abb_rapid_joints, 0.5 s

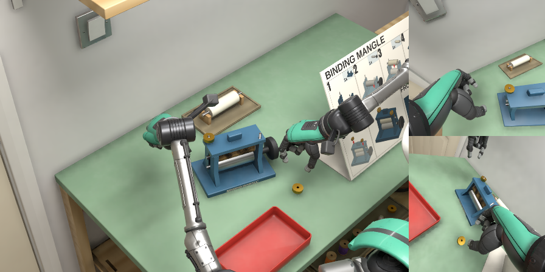R joints 113 32 -88 124 -116 82 -103, 454 23 924, 0 0 -100, 96 29 0, 26, tips 15 18 125, 16 75 126, 6 44 74, -10 40 66, -21 39 59. L joints 87 54 -51 90 77 -72 33, 647 231 986, 1 -36 -93, -100 6 -4, 32, tips 15 -15 124, 15 -79 125, 6 -44 74, -10 -40 66, -22 -39 60. Torso joints 154. Base. Camera -108 850 1967, 52 -49 -70, -68 -74 1
T_ROB_R: MoveAbsJ [113.5,32.0,-87.8,123.6,-115.5,82.0,-103.0], vmax, fine, tool0;
T_ROB_R: g_MoveTo 26.1;
T_ROB_R: Set_thumb [14.9,18.4,124.6];
T_ROB_R: Set_index [15.6,75.3,125.8];
T_ROB_R: Set_middle [6.0,43.8,74.0];
T_ROB_R: Set_ring [-9.6,39.9,66.0];
T_ROB_R: Set_little [-21.4,39.3,59.4];
T_ROB_L: MoveAbsJ [87.4,54.1,-50.5,89.9,77.4,-71.6,33.2], vmax, fine, tool0;
T_ROB_L: g_MoveTo 32.0;
T_ROB_L: Set_thumb [15.1,-14.6,124.1];
T_ROB_L: Set_index [14.8,-79.5,125.2];
T_ROB_L: Set_middle [6.4,-43.6,73.8];
T_ROB_L: Set_ring [-9.8,-39.9,66.4];
T_ROB_L: Set_little [-21.5,-39.0,60.0];
Set_torso [153.7];
Set_base [0.0,0.0,0.0];

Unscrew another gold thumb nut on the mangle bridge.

T_ROB_R: MoveAbsJ [113.5,32.0,-87.8,123.6,-115.4,82.1,-103.0], vmax, fine, tool0;
T_ROB_R: Set_thumb [15.0,18.8,124.6];
T_ROB_R: Set_index [15.6,75.2,125.8];
T_ROB_R: Set_middle [6.0,43.9,73.6];
T_ROB_R: Set_ring [-9.6,40.2,65.3];
T_ROB_R: Set_little [-21.0,39.3,59.2];
T_ROB_L: MoveAbsJ [101.3,43.5,-62.3,87.2,73.6,-79.2,28.5], vmax, fine, tool0;
T_ROB_L: g_MoveTo 31.9;
T_ROB_L: Set_thumb [15.2,-14.7,124.2];
T_ROB_L: Set_middle [5.9,-43.4,74.3];
T_ROB_L: Set_ring [-9.9,-40.1,66.0];
T_ROB_L: Set_little [-21.3,-39.0,60.0];
Set_base [0.1,0.0,0.0];
